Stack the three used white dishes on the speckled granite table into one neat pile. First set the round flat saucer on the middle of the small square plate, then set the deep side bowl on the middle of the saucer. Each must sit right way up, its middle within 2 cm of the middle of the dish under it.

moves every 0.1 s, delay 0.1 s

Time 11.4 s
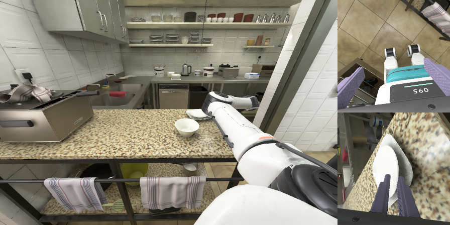C527 R563597424440556557541583461015e541545346 L451524250500600500569500572128e413488193

R515489481499499499507e506485499
R508485471496496495500e498475498
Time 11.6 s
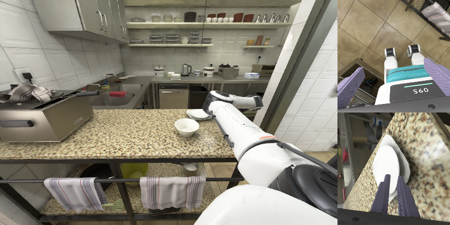C527 R566595421440556557541583461015e542544346 L451524250500600500569500572128e413488193

R497481462494493492514e486467495
R485479457493491490500e474462491
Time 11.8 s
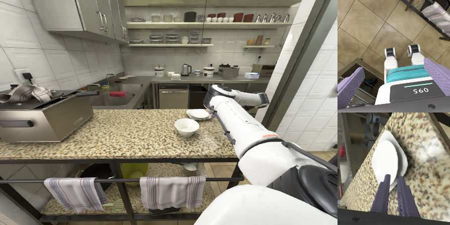C527 R567592414441561553546579460015e541539345 L451524250500600500569500572128e413488193

R478480456492490489515e470459487
R474481456492490489500e467458482
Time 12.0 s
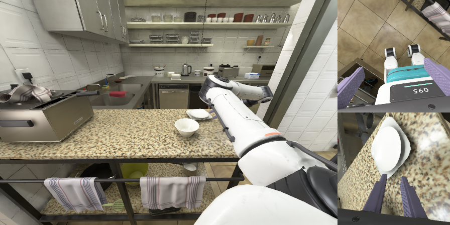C527 R563587405443567547554574460036e536531343 L451524250500600500569500572128e413488194

R472483456492490489500e466458477
R469486457491490489500e465462473
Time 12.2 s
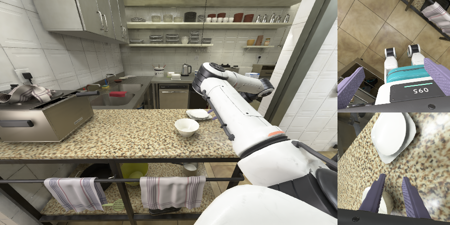C527 R558583395446574539563567460036e529521339 L451524250500600500569500572128e413488193

R468489459491490490500e461475473
R470495464492491491500e462487476
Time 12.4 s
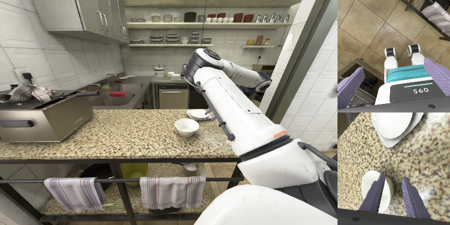C527 R551580386450581531571559461036e521513334 L451524250500600500569500572128e413488194

R473501472494493492500e469489477
R480507483495494494500e479494484
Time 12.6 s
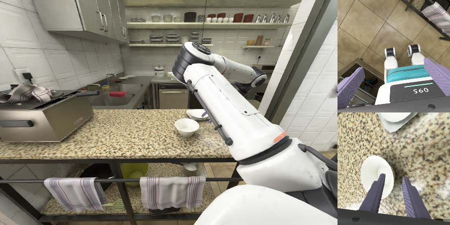C527 R545580379454585525576553463036e513510328 L451524250500600500569500572128e413488194

R488510491496496496500
R495508497
